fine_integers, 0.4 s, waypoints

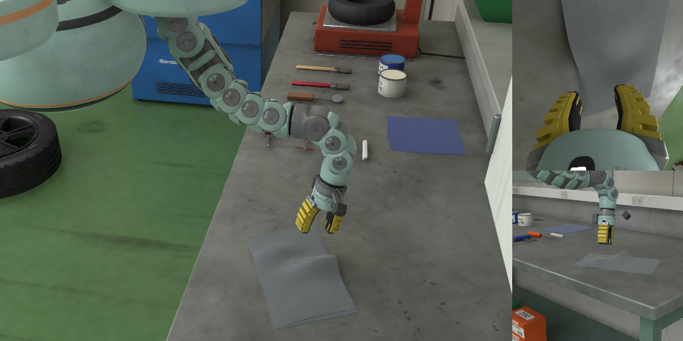R 427 -302 64, -23 7 -97, -92 31 24, 47. Camera -324 -1118 939, 48 68 -55, 82 -58 1
42704,-30250,6357,17402,-24176,-2871,4670

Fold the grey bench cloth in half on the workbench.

42362,-30127,9618,17813,-24731,-1744,4478
